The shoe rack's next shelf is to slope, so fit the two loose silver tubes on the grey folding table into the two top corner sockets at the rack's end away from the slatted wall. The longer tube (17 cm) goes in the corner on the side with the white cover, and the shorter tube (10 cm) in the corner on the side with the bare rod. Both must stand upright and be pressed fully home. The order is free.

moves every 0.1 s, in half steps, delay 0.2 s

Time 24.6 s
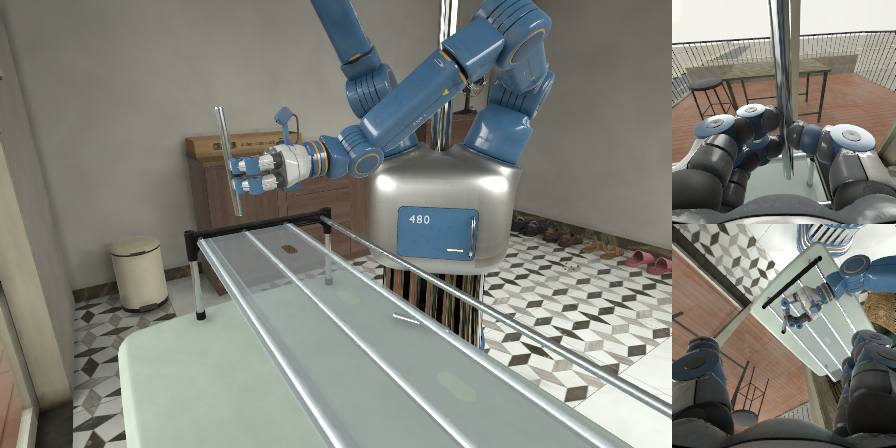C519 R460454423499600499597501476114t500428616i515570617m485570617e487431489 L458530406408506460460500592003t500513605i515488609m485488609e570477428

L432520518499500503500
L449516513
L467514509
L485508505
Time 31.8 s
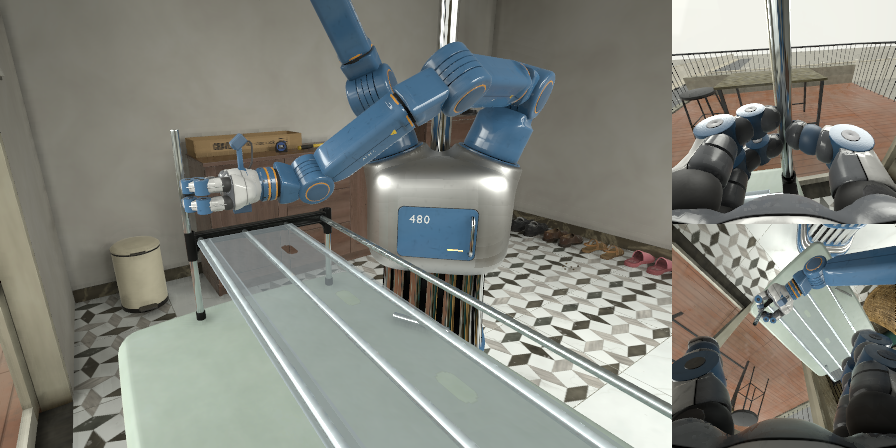C519 R461454423499600499597501476114t500428616i515570617m485570617e487431489 L438538410408500460460500592002t500513605i516488609m485488610e552496437

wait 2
L501506502
L501506504
hold
L501508502
hold
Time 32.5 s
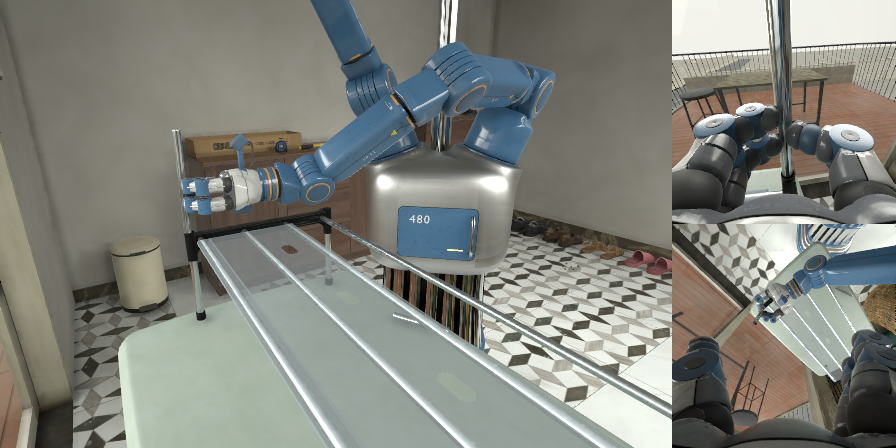C519 R461454423499600499597501476114t500428616i515570617m485570617e487431489 L439538410408500460460500592002t500513605i516488609m486488610e552496437

L500508500
hold
L501510502t500490490i498510493m498511491
hold
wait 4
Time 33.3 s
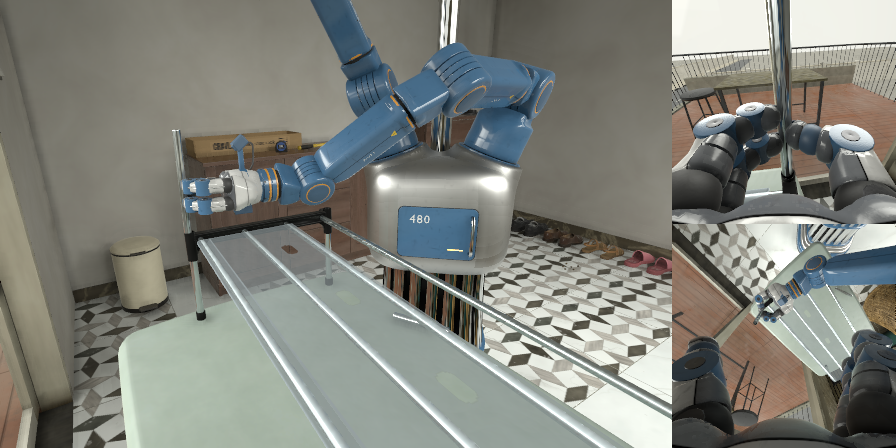C519 R461454423499600499597501476114t500428616i515570617m485570617e487431489 L439538410408499460460500592002t500513605i516488610m486488610e552496437

L501504502
L501496502
L501488502
L500482500
L500486500
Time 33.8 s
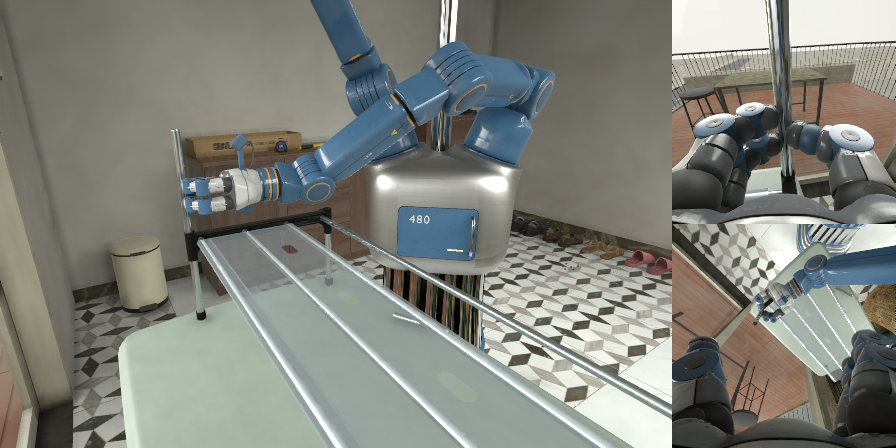C519 R460455423499600499597501476114t500428616i515570617m485570617e487431489 L439538410408500460460500592002t500513605i516488610m486488610e553495437

hold
hold
L500498500
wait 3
L501502502
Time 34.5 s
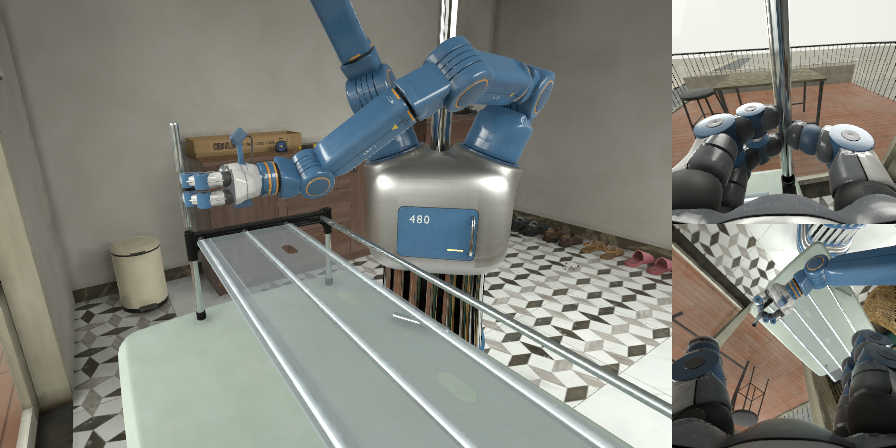C519 R460454423499600499597501476114t500428616i515570617m485570617e487431489 L439536410408500460460500592002t500513605i516488610m486488610e553494437

L501506502
L501508502
L500508500
hold
hold
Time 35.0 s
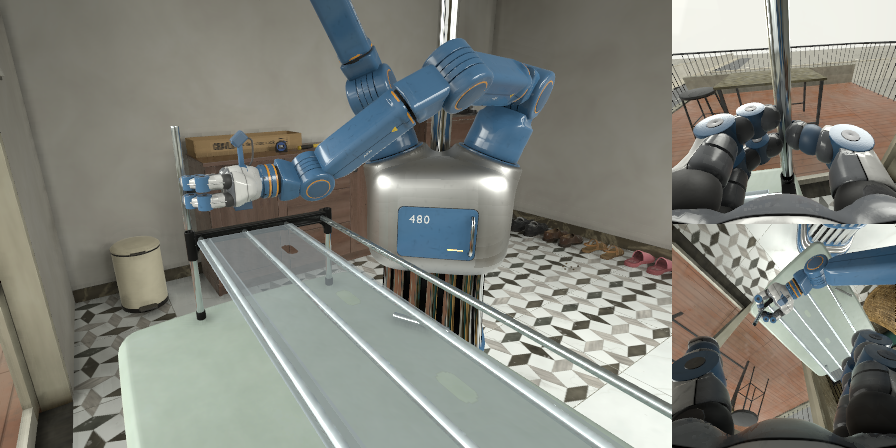C519 R460454423499600499597501476114t500428616i515570617m485570617e487431489 L439537410408500460460500592002t500513605i516488610m486488610e553494437

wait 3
L503500501
L503500503
hold
L500500500
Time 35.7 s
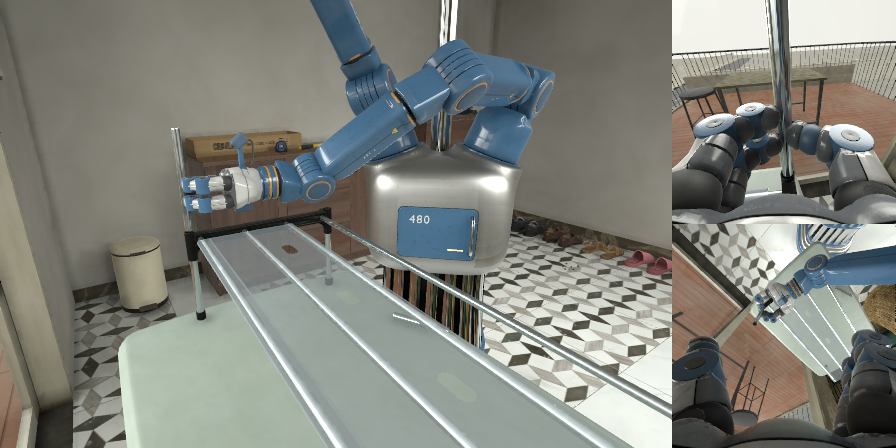C519 R460454423499600499597501476114t500428616i515570617m485570617e487431489 L439538410408500460460500592002t500513605i516488610m486488610e553495437

L500502500
hold
hold
hold
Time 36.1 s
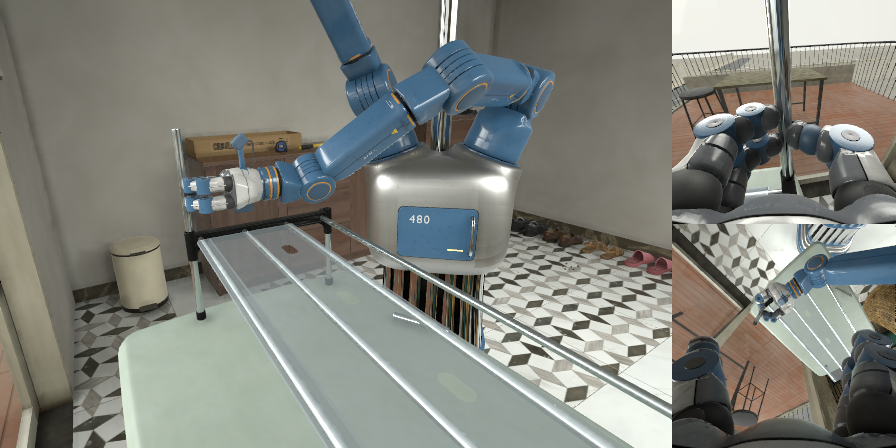C519 R460454423499600499597501476114t500428616i515570617m485570617e487431489 L439538410408500460460500592002t500513605i516488610m486488610e553495437

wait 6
L502500499
hold
L500500500t501490491i497510492m497511491
hold
L499500503
hold
hold
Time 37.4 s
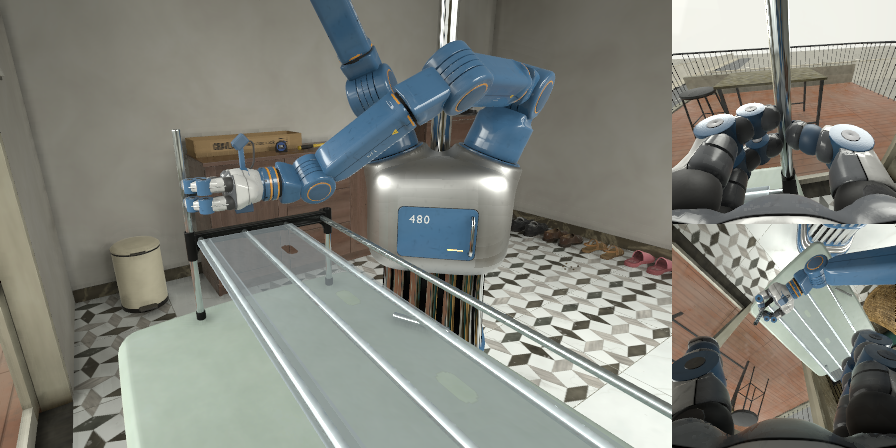C519 R460454423499600499597501476114t500428616i515570617m485570617e487431489 L439538410408500460460500592002t500513605i516488610m485488610e553495436

hold
hold
L500500500
L500498500
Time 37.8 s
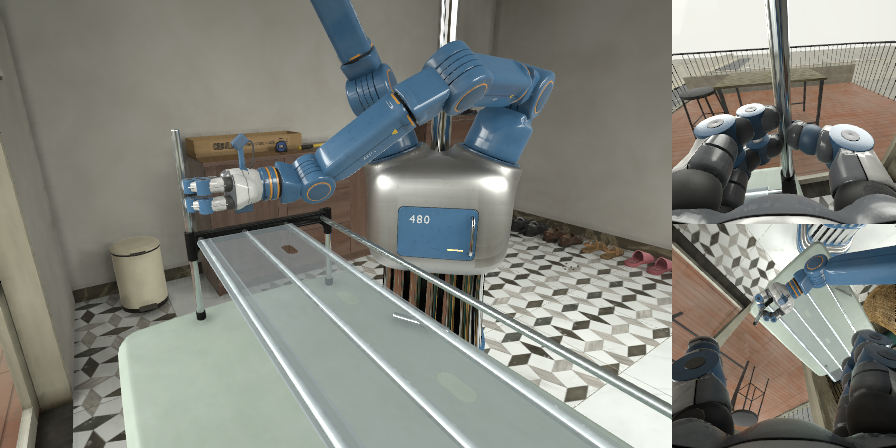C519 R460454423499600499597501476114t500428616i515570617m485570617e487431489 L439538410408500460460500592002t500513605i515488610m485488610e553495437

hold
hold
hold
L499500498
hold
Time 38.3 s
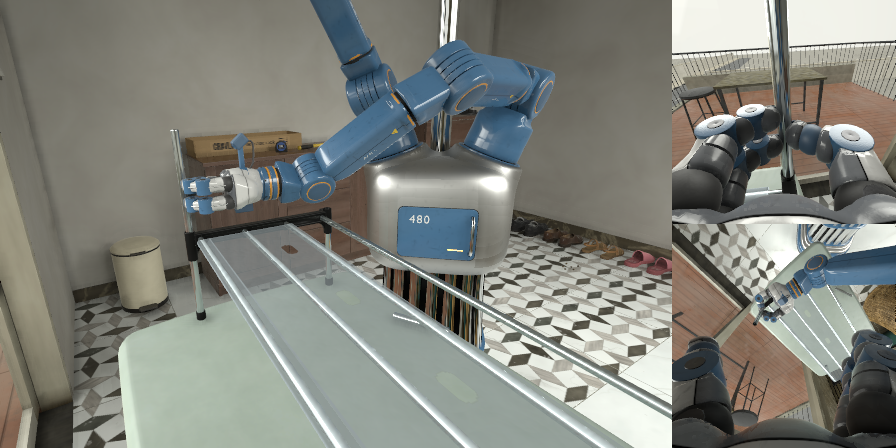C519 R460454423499600499597501476114t500428616i515570617m485570617e487431489 L439538410408500460460500592002t500513605i515488610m484488610e553495437

hold
L501498502
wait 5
L500500500
L500502500
hold
L500502500
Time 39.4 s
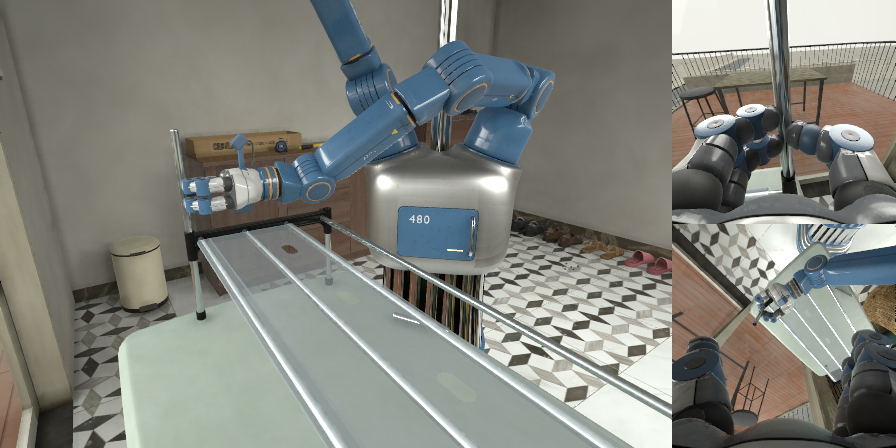C519 R460454423499600499597501476114t500428616i515570617m485570617e487431489 L439538410408500460460500592002t500513605i515488610m484488610e553495437

hold
hold
L501502502
hold
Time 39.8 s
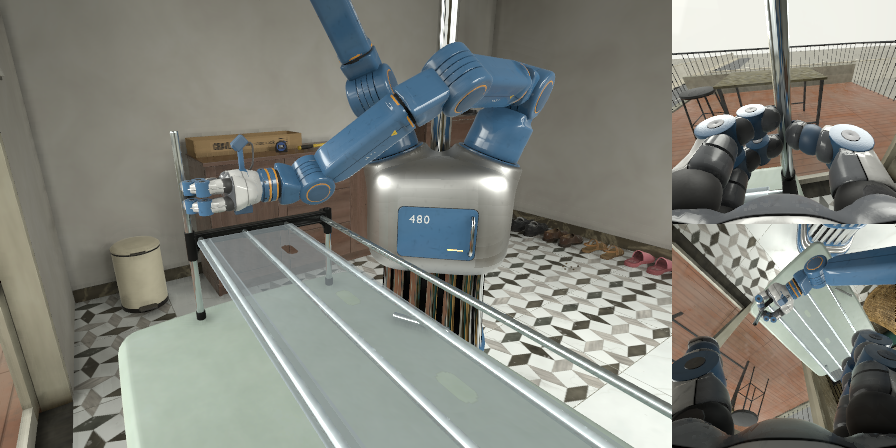C519 R460454423499600499597501476114t500428616i515570617m485570617e487431489 L439539410408500460460500592002t500513605i515488610m484488610e553496437

hold
hold
hold
L503502501
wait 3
Lt501490491i499511491m499511490
hold
hold
Lt500495496i500506496m499506496
L500502500t500499500i500501500m500501500
Lt500501500i500499499m500499499
Lt500502500i500498499m500498499
Lt500503500i500497499m500497499
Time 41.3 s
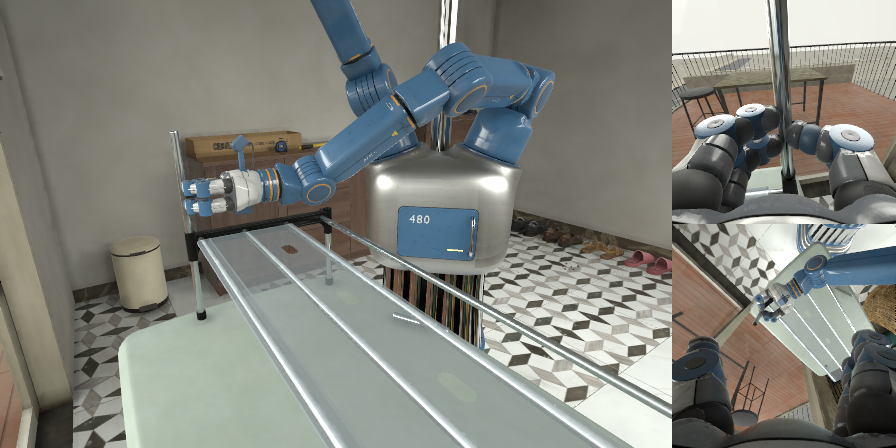C519 R460454423499600499597501476114t500428616i515570617m485570617e487431489 L439539410408500460460500592003t500513606i515488610m485488610e553496437

Lt500504500i500496500m500496500
Lt500509501i500491500m500491500
hold
Lt500506502
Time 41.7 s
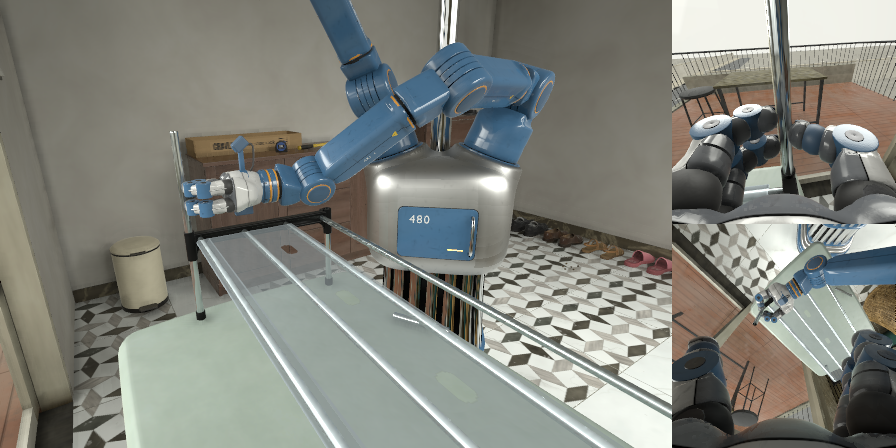C519 R460454423499600499597501476114t500428616i515570617m485570617e487431489 L439539410408500460460500592008t500516606i515485609m485485609e553496437

hold
Lt500502501
hold
L500498500
hold
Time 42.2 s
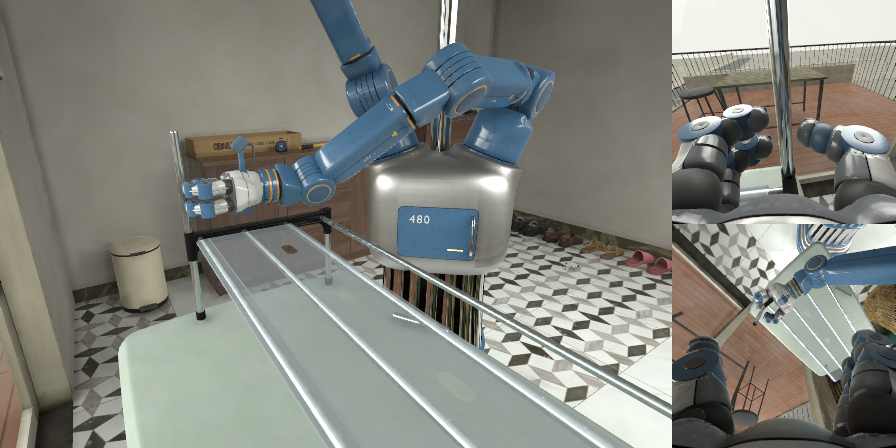C519 R460454423499600499597501476114t500428616i515570617m485570617e487431489 L439539410408500460460500592023t500523607i515478609m485478609e553496437

L500496500
L501496502
L501486502e501484502
L501468502e499472503
L500444500
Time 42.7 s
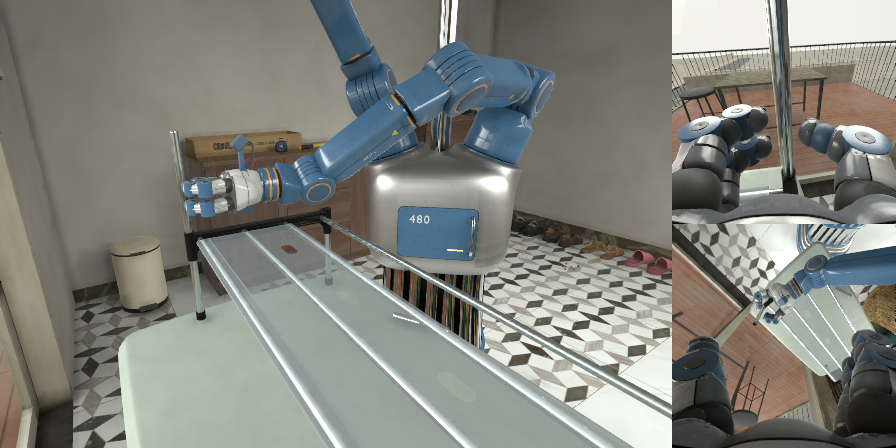C519 R460454423499600499597501476114t500428616i515570617m485570617e487431489 L439538410408500460460500592023t500524608i515478609m485478609e553496437

L499420496
L499402496
L501400504
L503408508
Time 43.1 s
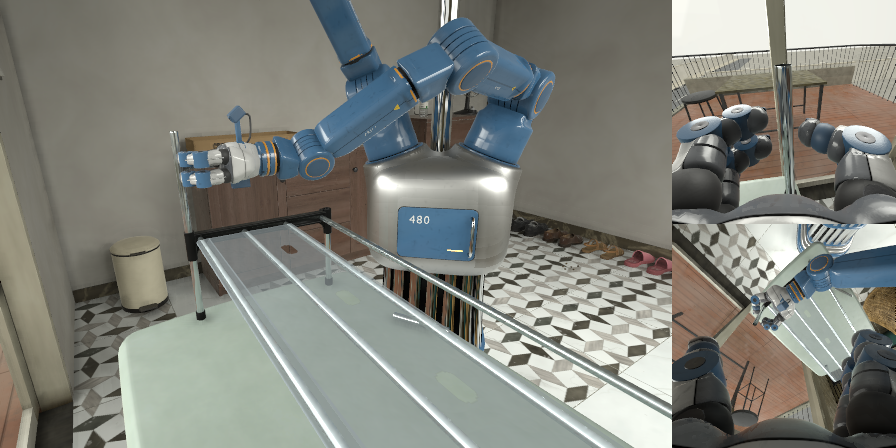C519 R460454423499600499597501476114t500428616i515570617m485570617e487432488 L439524409408500460460500592023t500524608i515478609m485478609e554486437

L502424506
L492450513
L476482529
L475502532
